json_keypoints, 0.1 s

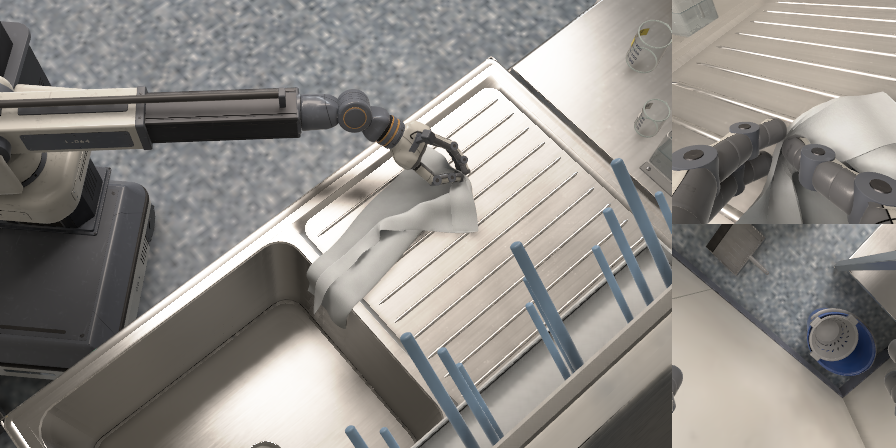R 629 23 1022, 0 0 -100, 0 100 0, 126, tips 0 -75 146, 12 74 147, -12 74 147. L 5 1049 930, 20 85 -48, 93 -31 -17, 1, tips 0 8 146, 12 -7 148, -12 -13 146. Camera 808 888 2418, -41 -4 -91, -9 100 0
{"right": {"points": [629.2, 23.6, 1142.4, 629.1, -49.6, 1022.5, 629.1, 96.5, 1022.3], "thumb": [0.0, -74.9, 145.6], "index": [11.5, 73.6, 146.7], "middle": [-11.5, 73.6, 146.7]}, "left": {"points": [-18.9, 946.8, 988.2, 14.4, 1045.9, 928.3, -4.8, 1052.3, 931.8], "thumb": [0.0, 7.7, 146.5], "index": [11.5, -6.5, 148.3], "middle": [-11.5, -13.5, 145.8]}}

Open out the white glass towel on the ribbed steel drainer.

{"right": {"points": [629.2, 23.5, 1142.4, 629.0, -49.6, 1022.5, 629.1, 96.5, 1022.4]}, "left": {"points": [-13.5, 943.1, 1000.0, 20.9, 1040.3, 937.8, 2.3, 1047.0, 941.2], "thumb": [0.0, -2.4, 142.1], "index": [11.5, 4.1, 143.8], "middle": [-11.5, -10.9, 144.9]}}
